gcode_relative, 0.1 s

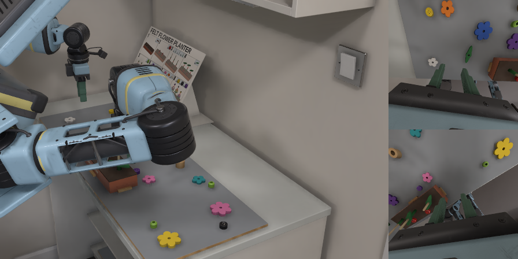R 408 -191 150, 0 1 -100, -53 -85 -1, 36. L 530 286 132, 0 0 -100, -34 -94 0, 40. Base. Camera -214 -1161 784, 59 68 -44, 76 -65 1

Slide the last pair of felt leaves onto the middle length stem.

T1 G91 G1 X-3.7 Y-21.0 Z-3.2 A-0.2 B0.2 C3.1 S36.3
